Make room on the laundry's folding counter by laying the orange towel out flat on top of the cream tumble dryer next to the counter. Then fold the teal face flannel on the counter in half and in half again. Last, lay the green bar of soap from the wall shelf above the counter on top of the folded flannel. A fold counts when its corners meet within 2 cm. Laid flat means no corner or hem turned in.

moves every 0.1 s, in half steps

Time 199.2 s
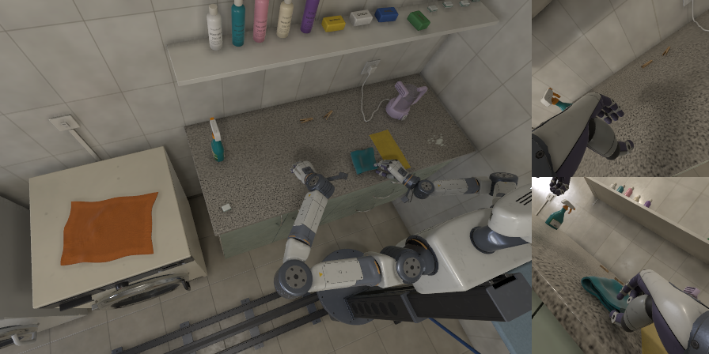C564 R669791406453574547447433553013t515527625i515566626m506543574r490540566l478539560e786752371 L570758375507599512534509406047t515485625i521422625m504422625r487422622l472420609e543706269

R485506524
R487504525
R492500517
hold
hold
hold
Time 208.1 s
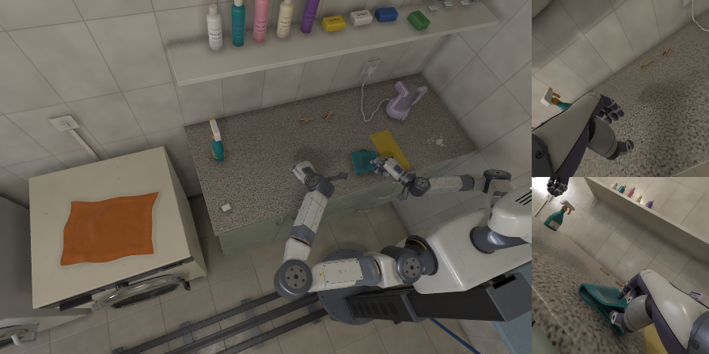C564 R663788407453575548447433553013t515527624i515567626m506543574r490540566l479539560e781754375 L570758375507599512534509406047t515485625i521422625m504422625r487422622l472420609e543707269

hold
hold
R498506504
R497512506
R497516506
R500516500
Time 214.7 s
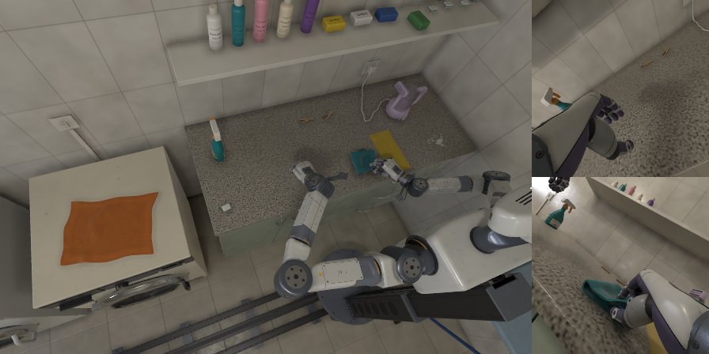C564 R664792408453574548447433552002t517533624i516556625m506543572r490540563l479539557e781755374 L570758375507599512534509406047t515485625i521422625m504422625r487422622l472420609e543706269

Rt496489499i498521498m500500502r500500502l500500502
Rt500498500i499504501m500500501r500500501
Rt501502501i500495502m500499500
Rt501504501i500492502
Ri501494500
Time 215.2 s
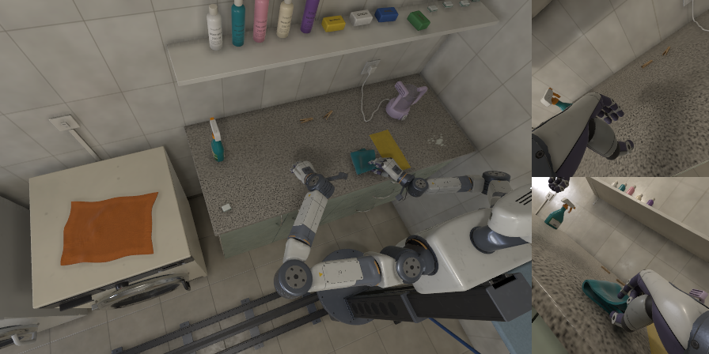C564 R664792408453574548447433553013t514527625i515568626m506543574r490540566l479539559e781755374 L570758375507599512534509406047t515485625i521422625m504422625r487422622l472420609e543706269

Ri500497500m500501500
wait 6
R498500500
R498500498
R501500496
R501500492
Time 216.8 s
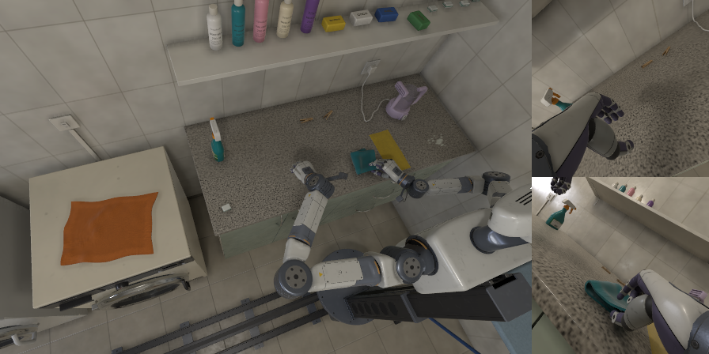C564 R664792406453574548447433553012t515528625i515566626m506544574r490540566l479539559e781755373 L570758375507599512534508406047t515485625i521422625m504422625r487422622l472420609e543706269

hold
R502496498t501506500i501494500
R502490498
R502486498t500506500i500493500
R502486500t500506500i501494500
R502488500t500505500i501494500
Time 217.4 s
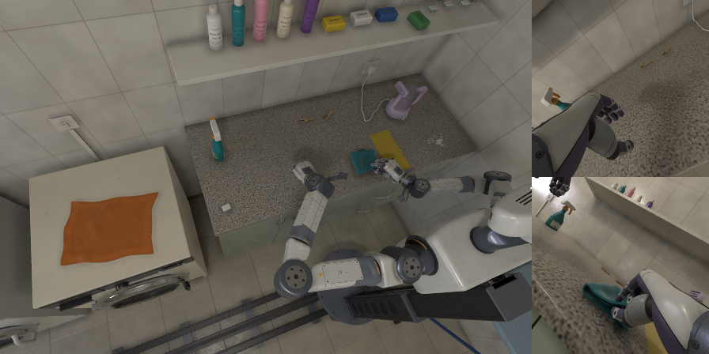C564 R664789406453575547447433553001t515535625i516558626m506544574r490540566l479539559e782755374 L570758375507599512534509406047t515485625i521422625m504422625r487422622l472420609e543706269

R504490501t500506500i501493500
R502492500t500506499i501493499
R502496500t500507499i501492498
Rt500509499i501491498
Rt500510497i501490497r500500499
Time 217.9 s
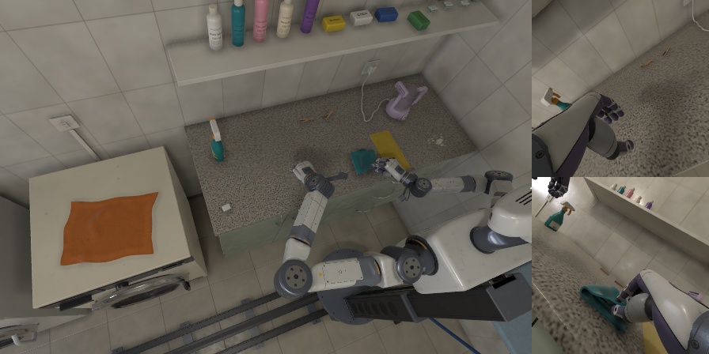C564 R665788406453574548447433553000t515538626i516556627m506544574r490540566l479539559e783754374 L570758375507599512534509406047t515485625i521422625m504422625r487422622l472420609e543706269

Rt502522491i504477491m500500497r500500497l500501498
Rt504534484i507466483l501500497
Rt504537481i508464480m500500497r500500497l501500497
Rt504537482m500500497r500500497l501501498
Rm500500497r500500497l500500498
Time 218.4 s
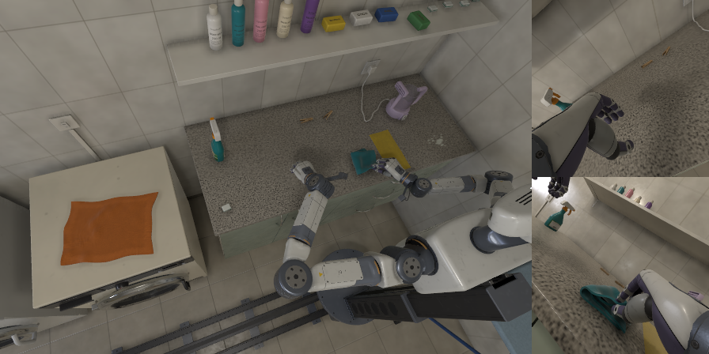C564 R665788406453574548447433553000t516538625i516554626m506544570r490540562l479540556e783754374 L570758375507599512534509406047t515485625i521422625m504422625r487422622l472420609e543706269

Rm500500497r500500497l500500498
R500498502496500498500m500500497r500500497l500500498e498488512
R499496504489500491500m500500497l500501498
R499492506480500481500m500500497r500501497l500501498
R499490508473500474500m500500497l500501498
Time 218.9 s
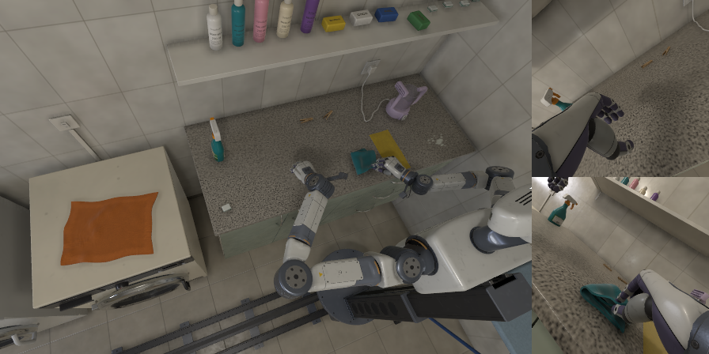C564 R665787407459582541443442558000t515538625i516554626m506544565r490541558l479541553e782750377 L570758375507599512534508406047t515485625i521422625m504422625r487422622l472420609e543707269

R501490508472500470500m500500497
R499490508470500468500m500501498r500501499l500501499
R499492506471500472500l500501499
R499492506477500477500
R499496504484500484500r499501499
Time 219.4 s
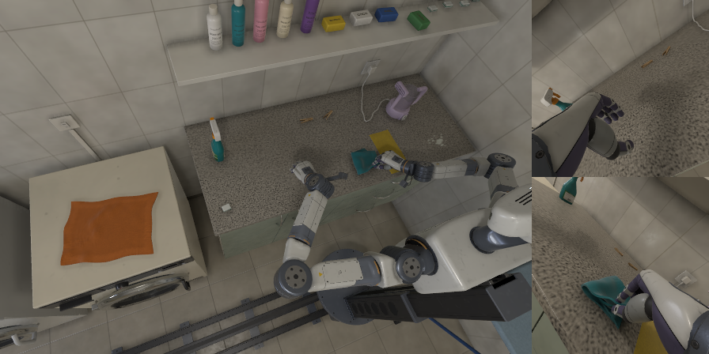C564 R666786408479595522433470567000t515538625i516553626m506545563r490542557l478542551e776740387 L570758375507599512534508406047t515485625i521422625m504422625r487422622l472420609e543707269

Ri507465481
R500500500
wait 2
Rt498501497i505472486
Rt497494499
Ri505472486
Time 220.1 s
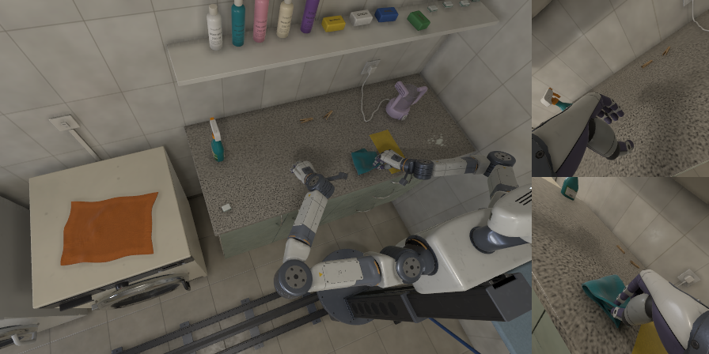C564 R666786408481596520432472568000t514530626i518544623m506545563r490542556l478542551e775739388 L570758375507599512534508406047t515485625i521422625m504422625r487422622l472420609e543707269

hold
hold
hold
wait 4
Rt505522495i500502501m500499510r500498509l501497508
R498502502t506534489i502492495m500499507r500498506l501498506
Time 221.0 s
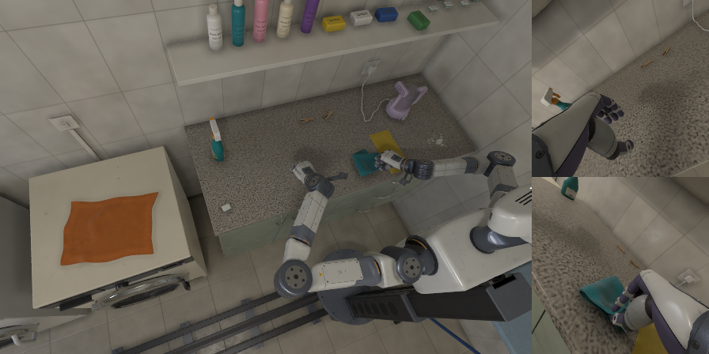C564 R666786408481596520432472568000t511526625i519537620m506544568r490541560l479540554e775739388 L570758375507599512534509406047t515485625i521422625m504422625r487422622l472420609e543707269

R498502504t508543483i504483488m500499503r500500502l501499502
R496504503t508538484i504480486m500500497r500500497
R496504503r500500497
R496504503t508536485m500500497r500501497l500501498
R495502505t508537484m500500497r500501497l500501498
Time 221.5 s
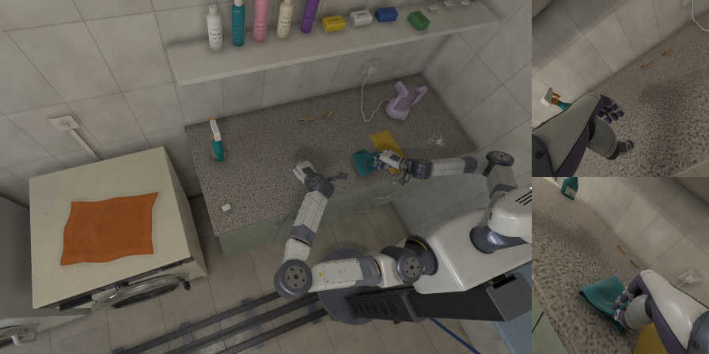C564 R665787409481596520432472568000t511531625i519539621m506544566r490541559l479541553e774739388 L570758375507599512534509406047t515485625i521422625m504422625r487422622l472420609e543707269

R496502503
R498502504m500501498r500501498l500501498
Rm500501498
R500502502
Rr500501499
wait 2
R497504508e495492505
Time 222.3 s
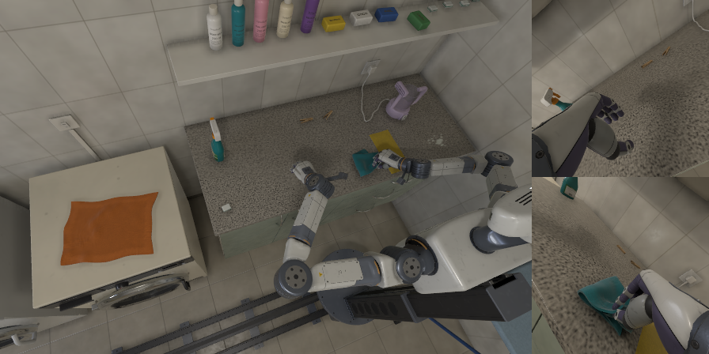C564 R664787409481596520432472568000t511532625i519539621m506545563r490543556l478542551e773740389 L570758375507599512534509406047t515485625i521422625m504422625r487422622l472420609e543707269

R494506515e493496505
R494512517e496500503
R495514511
R497512506
hold
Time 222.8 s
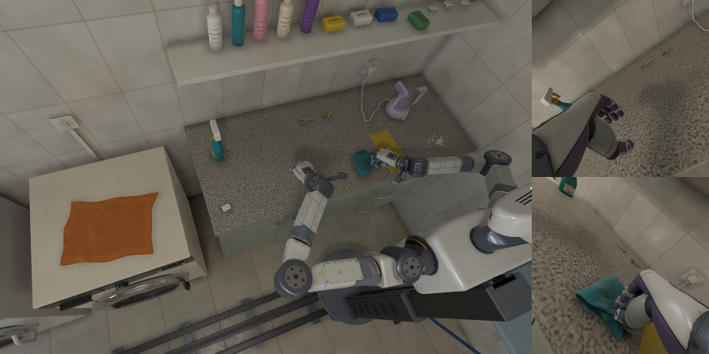C564 R663789412481596520432472568000t511532625i519539621m506545563r490543556l478542551e772740389 L570758375507599512534509406047t515485625i521422625m504422625r487422622l472420609e543706269

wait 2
Rt508533487i504482488m500500501r500500501
Rt506519494i500499498m500499505r500500503l500499501
Rt505503499i497519504m500499509r500498507l500499504
Rt505496500i497525504m500501508r500497508l501498505
Rt506494500i496527504m500500506r500498506
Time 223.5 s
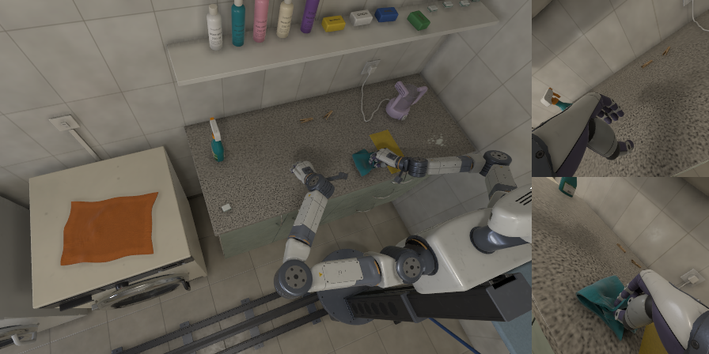C564 R663790412481596520432472568000t513533624i517553624m506544571r490541562l478541554e772740389 L570758375507599512534509406047t515485625i521422625m504422625r487422622l472420609e543706269

Rt504493500i498517501m500500502r500499504l500499502
Rt501497500i499505500m500500501l500500502
Ri500499500m500500501
Rt499503500i501500500l501499503
Rt500509499i501495499m500499500r500500499l501500501
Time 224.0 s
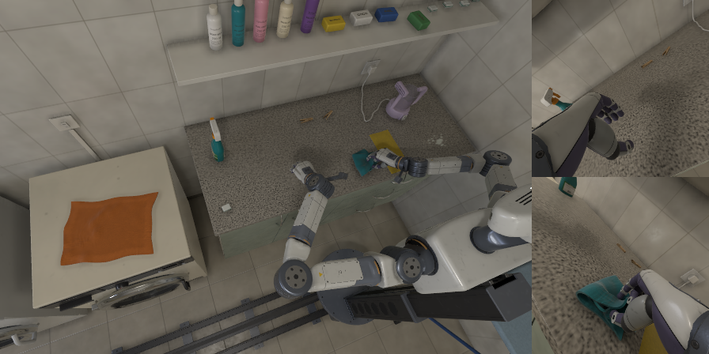C564 R663790412481596520432472568013t515528624i515568625m507544574r490540566l479539558e772740389 L570758375507599512534509406047t515485625i521422625m504422625r487422622l472420609e543706269

Rt501515497i502489497m500500497r500500497l501500498
Rt502517495i502485496
R500500498t501512496i501489497m500500497r500500497
R503502494t500504499i500497499m500500497r500500497l500500498
R505504491t499500501i499500501m500500497l500500498
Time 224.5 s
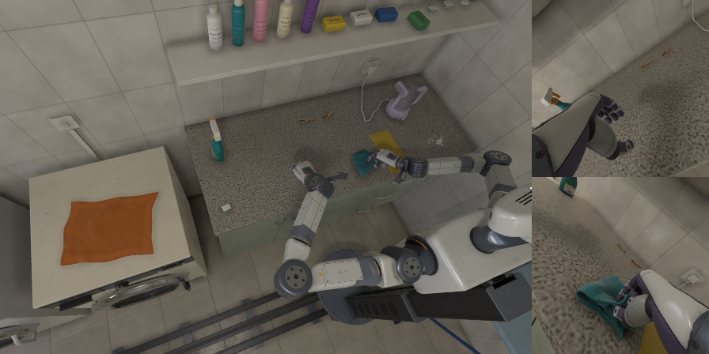C564 R663790412481596520432472568000t516540622i516558623m507544569r490540562l479540555e772740389 L570758375507599512534509406047t515485625i521422625m504422625r487422622l472420609e543706269

R505504489t499498501i499502501m500500497r500500497l500500498
R508504487i499502501m500500497r500501498l500501498
R508504485t500498501m500500499l500501499
R510502481t500498501i500502501m500500501r500501500l500500501
R513498479t500498501i500502501m500500503r500501502l500500502
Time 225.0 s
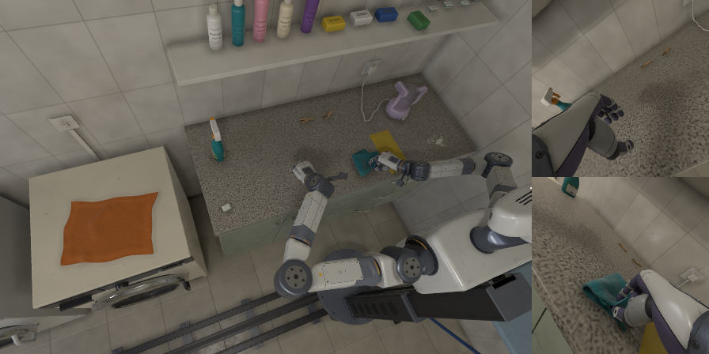C564 R665790408481596520432472568001t515537624i516562625m507544567r490541560l479540554e774741388 L570758375507599512534508406047t515485625i521422625m504422625r487422622l472420609e543706269

R514490482r500500503l500499503
R512482485m500500503
R509472491r500500502l501499502
R508466497m499500503r500500502l501500502
R508468503
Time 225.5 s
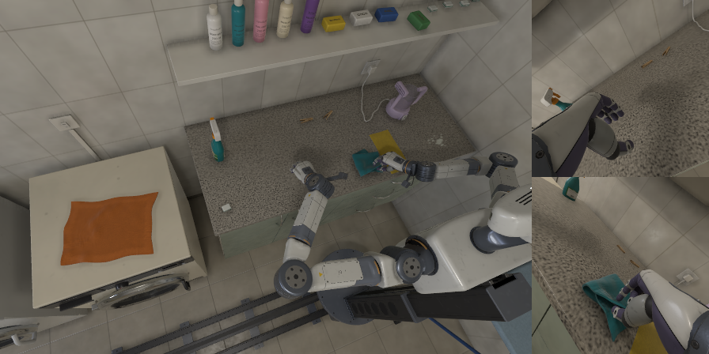C564 R668785406481596520432472568002t515536624i516563625m506544571r490541563l479539557e777739387 L570758375507599512534509406047t515485625i521422625m504422625r487422622l472420609e543706269

R505472505t499492500i499503500m500499503r500500502l500500502
R504480502t500492500m500500502r500500502l500500502
Rm500500502
Rl500500501
hold
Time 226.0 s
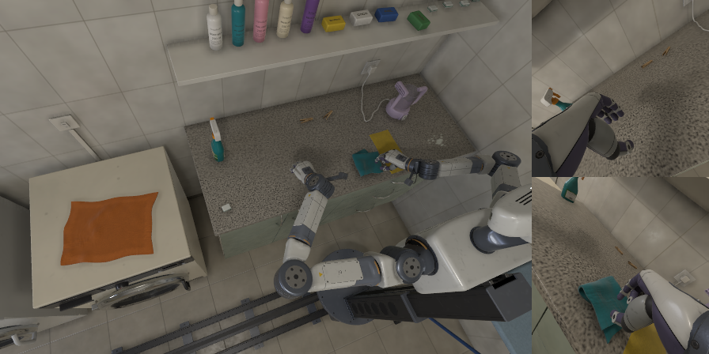C564 R668782406481596520432472568011t515528624i515565625m506543574r490541566l479539560e778737387 L570758375507599512534509406047t515485625i521422625m504422625r487422622l472420609e543706269

hold
hold
hold
hold
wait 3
R507500507501490504500e519484492
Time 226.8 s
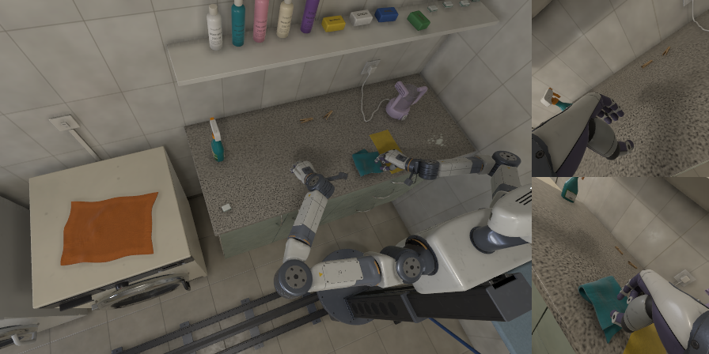C564 R668782406481596520432472568011t515528624i515565625m506543574r490541566l479539560e778737387 L570758375507599512534509406047t515485625i521422625m504422625r487422622l472420609e543706269

R515500512503480508500
R525500521502470512500
R527498522502464514500
R531498524504460515500
R529498522506460517500
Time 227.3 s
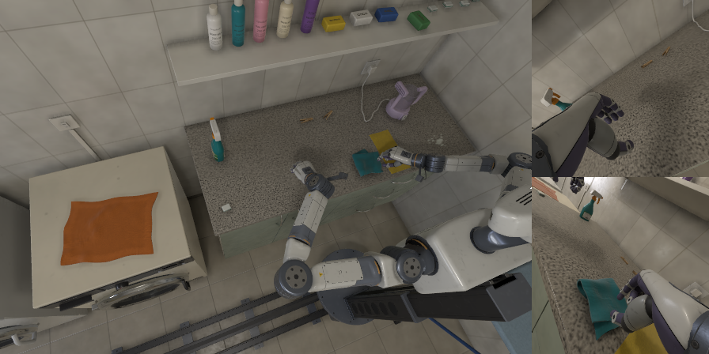C564 R673782410468593516421465550011t515528624i515565625m506543574r490541566l479539560e789729381 L570758375507599512534509406047t515485625i521422625m504422625r487422622l472420609e543706269

R525498521504466515500
R520498517502470512500
R516498514503474510500
R516500516502476512500
R516500518502476512500
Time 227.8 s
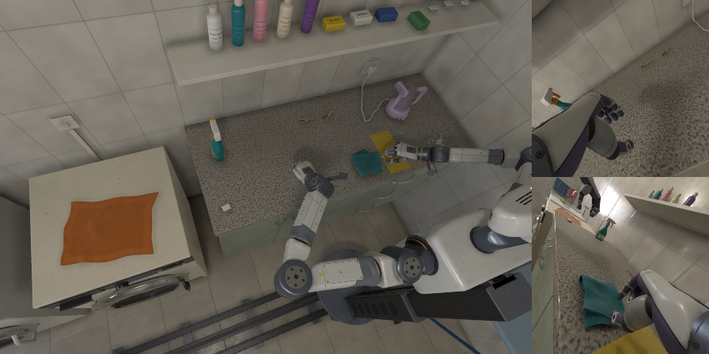C564 R677781413456589510415455530011t515528624i515565625m506543574r490541566l479539560e791715382 L570758375507599512534509406047t515485625i521422625m504422625r487422622l472420609e543706269

R518502518503474510500e468430528
R518508518505470511500
R516520520504466513500e469492524
R513526522504462515500e464514528
R511532524504460515500e464536528
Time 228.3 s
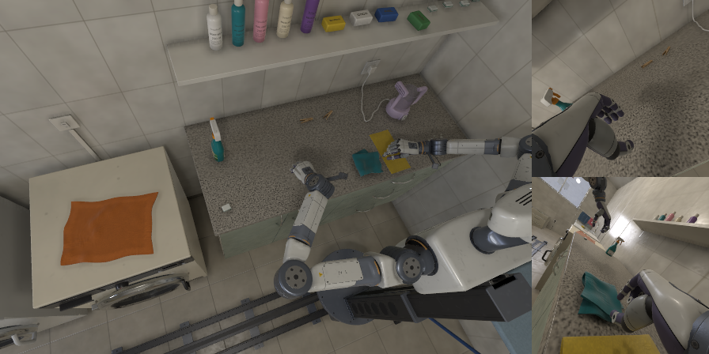C564 R681783418446584502416446508011t515528624i515565625m506543574r490541566l479539560e783707389 L570758375507599512534509406047t515485625i521422625m504422625r487422622l472420609e543707269

R508528519502464512500e467544522 Le500494498
R506524515503470510500e474546517
R503514508501482508500e483532510
R501508504501492504500e491516505
Re498504500
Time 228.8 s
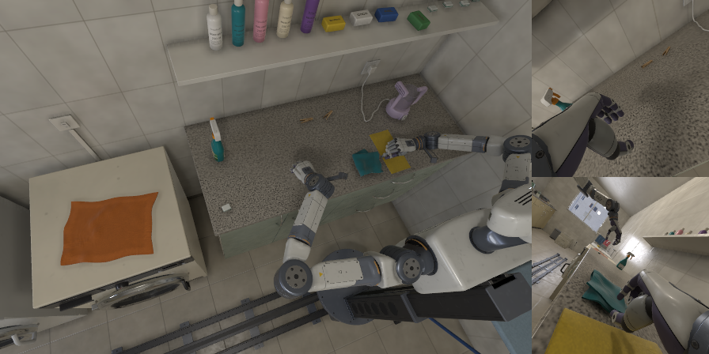C564 R682788421439579489422438487011t515528624i515565625m506544574r490541566l479539560e777715392 L570758375507599512534509406047t515485625i521422625m504422625r487422622l472420609e543706269

R500500500 Le500498500
hold
hold
R490492501501500490500
R480486497503498478500e491470507
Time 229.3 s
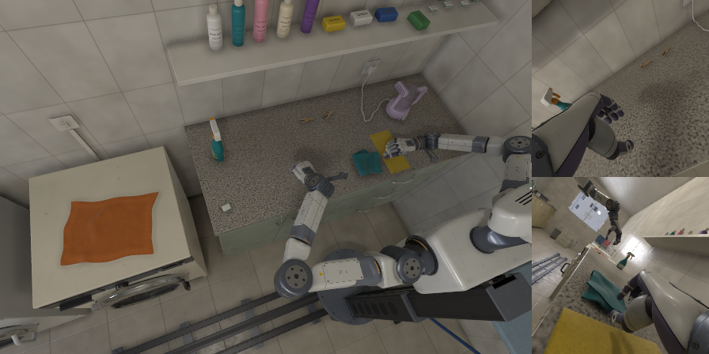C564 R682788422441580490421440487011t515528624i515565625m506543574r490541566l479539560e778715392 L570758375507599512534508406047t515485625i521422625m504422625r487422622l472420609e543706269

R466476496506498467500e482456512
R462474495507500461500e476444513
R458472497507500459500e459432519
R460474497507500459500e449426520
R466478498507500465500e447436517
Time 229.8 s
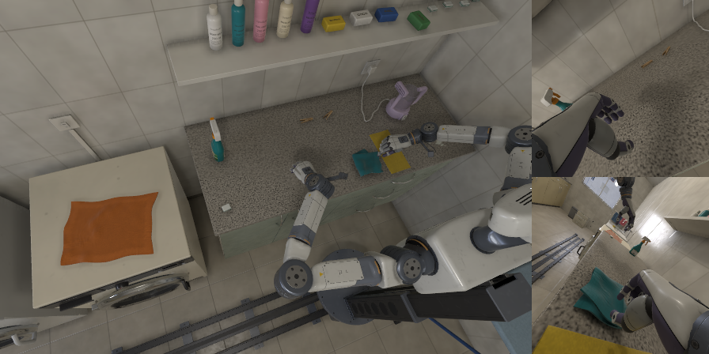C564 R674783421467594494407467483011t515528624i515565625m506543574r490541566l479539560e770702396 L570758375507599512534508406047t515485625i521422625m504422625r487422622l472420609e543706269

R474482499506502472500e454446512
R486492498502502484500e475468505
hold
hold
hold
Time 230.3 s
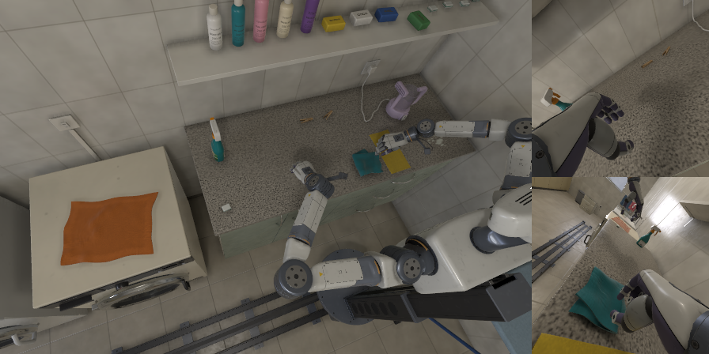C564 R671781421480598496403480484011t515528624i515565625m506543574r490541566l479539560e764695397 L570758375507599512534509406047t515485625i521422625m504422625r487422622l472420609e543706269

hold
Rt500498501i500502501m500500501
Rt500490502i500512502m499501511r499500503l500499501
Rt500476502i501522502m499509531r499500525l501497513
Rt500469500i504532499m498538547r496526551l499509538
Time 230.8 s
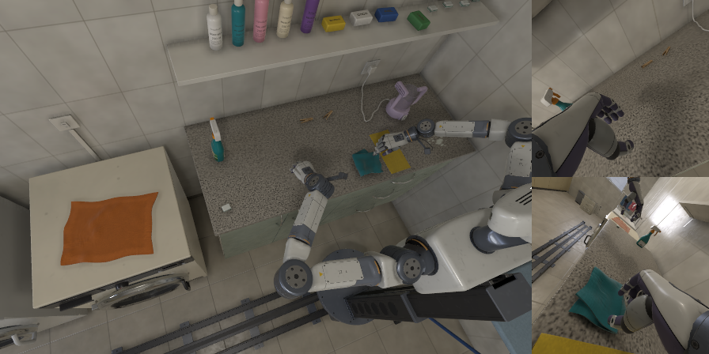C564 R671781421480598496404479484036t515513626i516582628m505546595r490538580l479536567e764695397 L570758375507599512534509406047t515485625i521422625m504422625r487422622l472420609e543706269

R500500500t500470498i503528497m499559539r496552552l494540547
Rt500480497i503515498m499554520r498564531l491562531
Ri503508498m499527504l494553508
Rm500511499r502518498l498528495
Rr501507498l501511495
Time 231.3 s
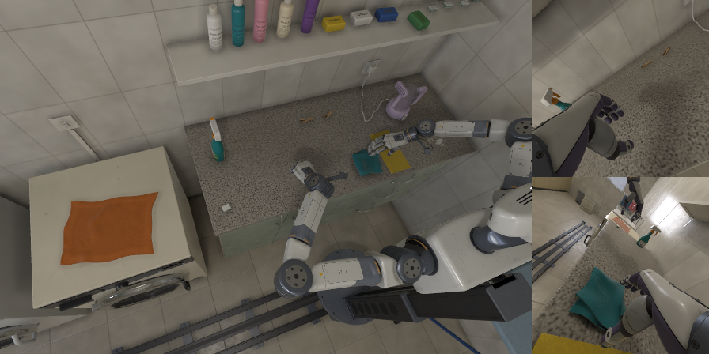C564 R671781421480598496404479484096t515488623i520603625m504603626r487603623l472598606e764695397 L570758375507599512534509406047t515485625i521422625m504422625r487422622l472420609e543706269

Rl500507496
hold
hold
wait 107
R500504500t500506501i500498500m500496500r500496500l500497502
R500508500t500516501i500490500m500488500r500488500l501491505
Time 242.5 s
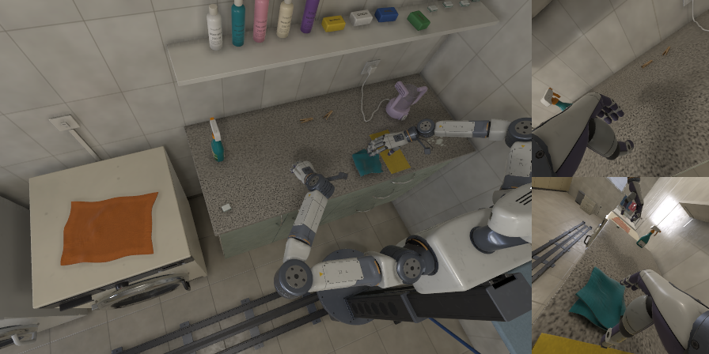C564 R671781421480598496404479484096t515489623i521602625m504606625r488606621l472604602e764695397 L570758375507599512534509406047t515485625i521422625m504422625r487422622l472420609e543706269

R502514500500498500500m500488500r500488500e506518501
R502520498t500513500i500493499m500488500r500488500e508526501
R502524498500498502500t500505500i500492499m500488500r500488500l500490503
R502526498t500506500i500496500m500495500r500495500l500490503
R500526500t500504500i500495500m500495500r500495500
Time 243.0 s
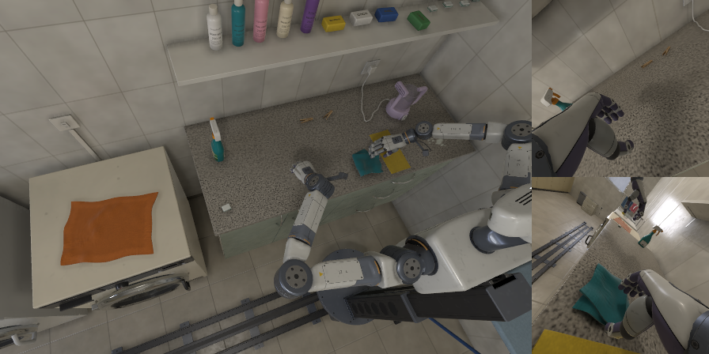C564 R672785420479598496404479482066t515507624i521587625m504587625r488587621l472589609e765700398 L570758375507599512534508406047t515485625i521422625m504422625r487422622l472420609e543706269

R502526500500500502500t500505500i500499500m499500500
R500524500t500511500i500495500m500497500
R502522498t500504500i500498500m500499500
R500518498t500510499i500494500m500496500
R500516500500498500500t500494500i501500500m500499500
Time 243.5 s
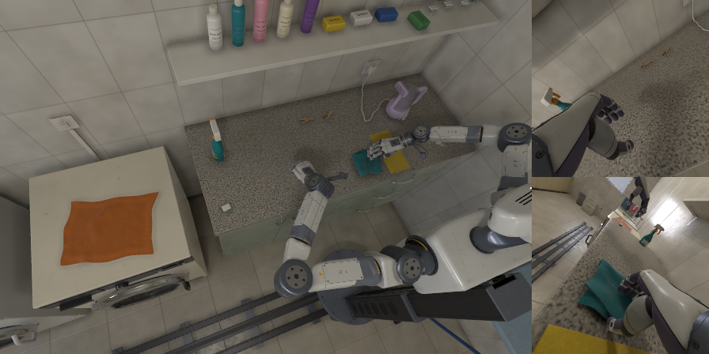C564 R672791420478597496404478483054t515516624i521583625m504585625r488585621l472586609e765705398 L570758375507599512534509406047t515485625i521422625m504422625r487422622l472420609e543706269

R500512500i500501500
R500512500i500502500
hold
R500506500500500502500
Rr499499500
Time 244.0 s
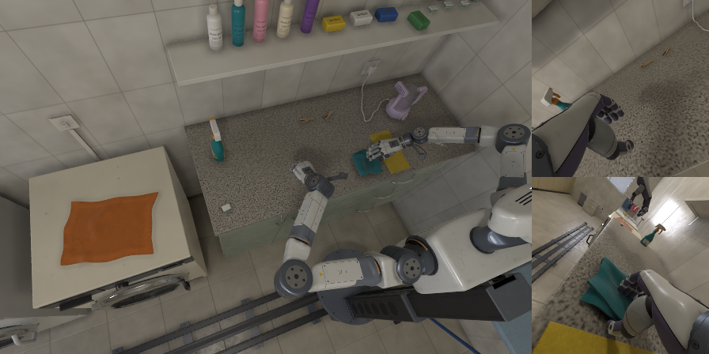C564 R672793420478597496404477482059t515510624i521584625m504584625r488585621l472586609e765707398 L570758375507599512534509406047t515485625i521422625m504422625r487422622l472420609e543706269

hold
Rt500499500
hold
Ri500501500
Rt500505500i500495500m500490500r500490500l500490500
R498506500500500502500
R496506499499500506500m500495500r500495500l500497499
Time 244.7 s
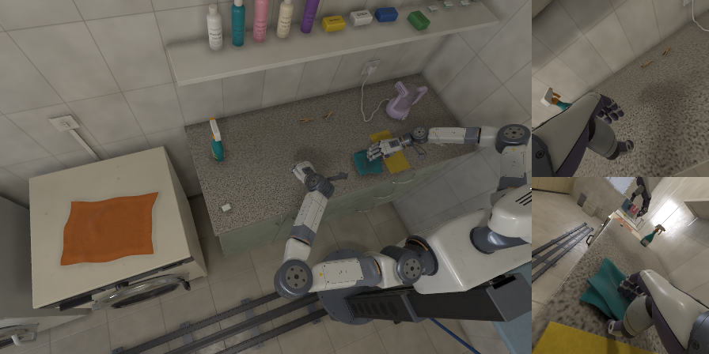C564 R672793420477597496404477482052t515512624i521580625m504578625r487578622l472578610e765707398 L570758375507599512534509406047t515485625i521422625m504422625r487422622l472420609e543706269

R494504499499500508500t500505500i500495500m500496500r500497500l500498499
R494504497499500508500i500495500l500499500
R492506497499500506500t500504500
R492504499t500501500i500499500r500496500l500497500
Rt500512498i500494499m500497499r500494500l500494500
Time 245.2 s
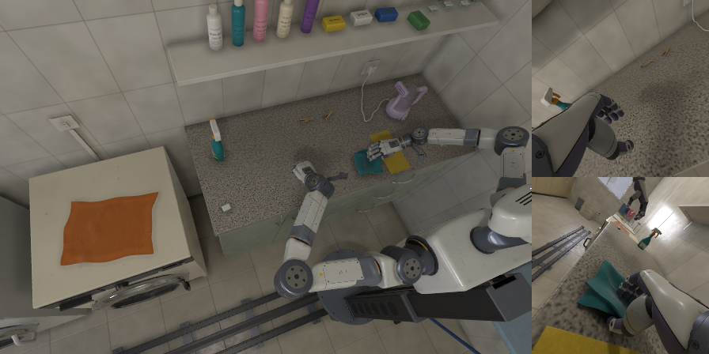C564 R671793420473596495406472482043t515516624i521575625m504574625r487575622l472576609e766710398 L570758375507599512534509406047t515485625i521422625m504422625r487422622l472420609e543706269

R494504499t501523496i500488498m500494499
Rt502525494i500487497m500493498r500495500l500496500
Rt501513497i500491498m500494499r500495500l500496500
Rt500501500i500495499m500496500r500494500l500494500
Rt499495503i500498501
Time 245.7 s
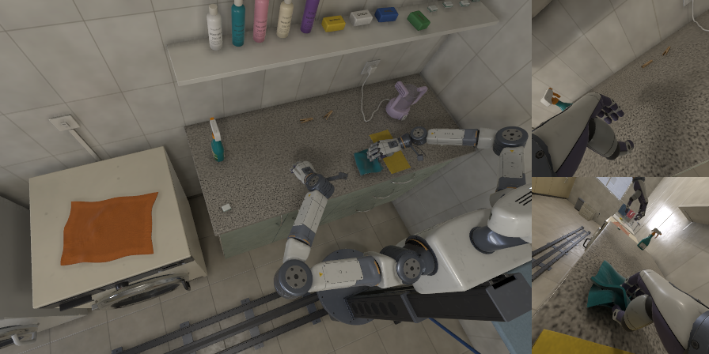C564 R670793420472596495406472482016t516536621i521566624m504567624r487567622l472568609e766710398 L570758375507599512534509406047t515485625i521422625m504422625r487422622l472420609e543706269

Rt499494503m500498501r500495500
R500502500t499495502l500497500
Rm500498500r500496500l500497500
Ri500499500m500498500r501496499l500496500
hold
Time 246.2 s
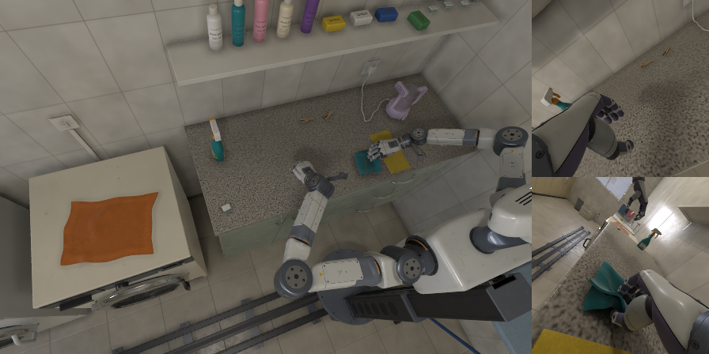C564 R670793420472596495406472482021t515529624i521565625m504565625r487562622l472563609e766710398 L570758375507599512534509406047t515485625i521422625m504422625r487422622l472420609e543706269

Rt500499500
R500502500498500498500t500502500i500499500m500498500r500498500
R496498499502500488500t501512497i500494499m500496499
R494496499503500476500t502523493i500488497m500493498
R492494497506500472500t503529488i499484494m500490497r500498500l501499500
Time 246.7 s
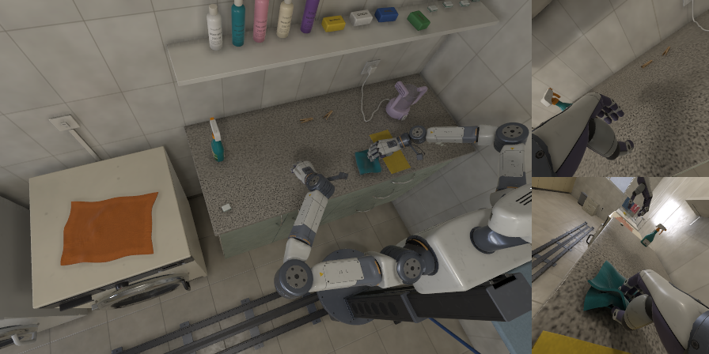C564 R669793420481598496404481481010t516537622i521562625m504562625r488561622l472561609e762706399 L570758375507599512534509406047t515485625i521422625m504422625r487422622l472420609e543706269

R494494499505500474500t503525489i499484494r500497500l501498500
R496496499504500482500m501491497r500496499e467466506
R498496502501500490500t503521491i500484495
R494486499501498494500m501491497r500496499l500498500e492490501
R486472496501494494500t503522490i500483494m500490496r500496499e490488501
